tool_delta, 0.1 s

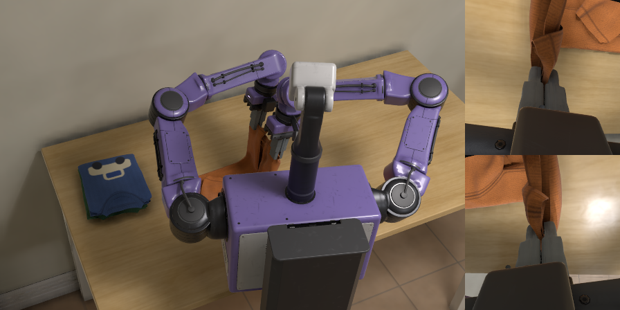R 161 1293 1323, -15 99 -8, 89 17 42, 6. L 106 1293 1443, -16 99 -7, -89 -17 -43, 6. Base. Camera 1466, 2 70 71, 100 -3 0

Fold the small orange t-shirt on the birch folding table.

R499459501490500500502 L501543501511501500501 B500500500
